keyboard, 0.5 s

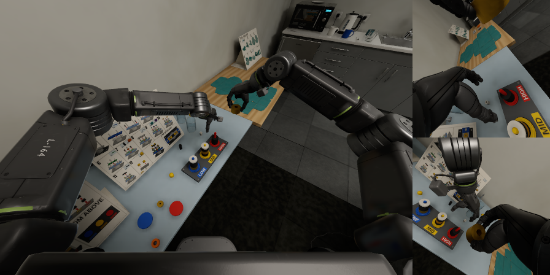R 120 344 446, 0 100 0, -82 0 57, 31, tips 12 17 104, 20 61 106, 5 60 106, -8 36 47, -18 35 43. L 20 460 465, 0 100 1, -35 1 -94, 71, tips 13 3 105, 20 -81 106, 6 -81 105, -8 -33 54, -18 -32 49. Base. Head 0 50. Camera 649, 0 77 64, 100 0 0

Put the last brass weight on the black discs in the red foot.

R> a47 f105 w28 x15 L> a53 r83 s47 q20 ring 0 -1 1 little 1 0 1
